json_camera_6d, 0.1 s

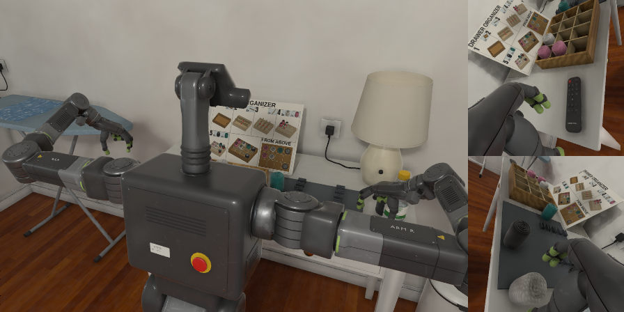R 421 172 968, -13 82 56, -62 -51 60, 75, tips 14 2 125, 24 92 126, 6 91 125, -10 40 66, -21 39 59. L -454 -24 1260, 4 87 49, -95 18 -24, 61, tips 15 -9 125, 24 -85 126, 6 -85 126, -10 -40 66, -21 -39 60. Camera 738, -4 -88 -48
{"right": {"position": [0.421, 0.172, 0.968], "rotation": [-0.776, 0.264, -0.572, -0.616, -0.511, 0.600], "gripper": 0.075, "thumb": [0.014, 0.002, 0.125], "index": [0.024, 0.092, 0.126], "middle": [0.006, 0.091, 0.125], "ring": [-0.010, 0.040, 0.066], "little": [-0.021, 0.039, 0.059]}, "left": {"position": [-0.454, -0.024, 1.260], "rotation": [0.300, 0.453, -0.839, -0.953, 0.178, -0.244], "gripper": 0.061, "thumb": [0.015, -0.009, 0.125], "index": [0.024, -0.085, 0.126], "middle": [0.006, -0.085, 0.126], "ring": [-0.010, -0.040, 0.066], "little": [-0.021, -0.039, 0.060]}}

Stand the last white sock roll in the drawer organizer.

{"right": {"position": [0.422, 0.175, 0.970], "rotation": [-0.777, 0.266, -0.571, -0.616, -0.507, 0.602], "gripper": 0.075, "thumb": [0.015, 0.002, 0.125], "index": [0.024, 0.092, 0.125], "middle": [0.006, 0.092, 0.125], "ring": [-0.010, 0.040, 0.066], "little": [-0.021, 0.039, 0.059]}, "left": {"position": [-0.454, -0.024, 1.260], "rotation": [0.299, 0.452, -0.840, -0.953, 0.178, -0.244], "gripper": 0.062, "thumb": [0.015, -0.008, 0.125], "index": [0.024, -0.084, 0.126], "middle": [0.006, -0.085, 0.125], "ring": [-0.010, -0.040, 0.066], "little": [-0.021, -0.040, 0.059]}}
